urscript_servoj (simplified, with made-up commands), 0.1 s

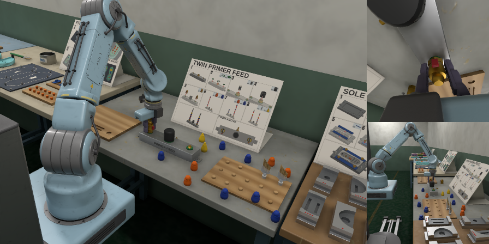R joints -30 41 -26 114 21 38 74, 518 91 56, 0 0 -100, -98 19 0, 30. Torso joints 507. Base. Camera -341 -562 662, 76 45 -47, 54 -84 7
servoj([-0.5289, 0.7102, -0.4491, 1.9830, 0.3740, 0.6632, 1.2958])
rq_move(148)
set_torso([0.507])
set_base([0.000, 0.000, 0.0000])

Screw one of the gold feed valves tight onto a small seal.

servoj([-0.5654, 0.7225, -0.5027, 1.9891, 0.4265, 0.6719, 1.4161])
rq_move(190)
set_base([0.000, 0.000, -0.0002])
